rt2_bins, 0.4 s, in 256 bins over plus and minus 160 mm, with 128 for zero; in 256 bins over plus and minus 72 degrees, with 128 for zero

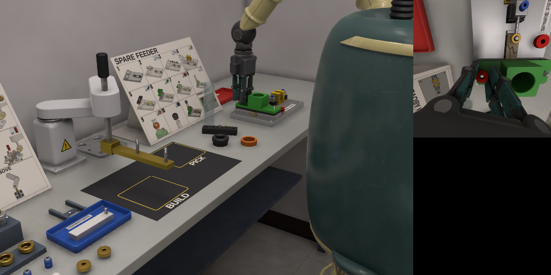R 652 -497 925, 0 -1 -100, -94 33 0, 25. Base. Camera -132 960 1449, 50 -78 -38, -84 -54 0

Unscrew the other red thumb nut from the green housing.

0 127 128 128 128 128 214 221 128 128 128
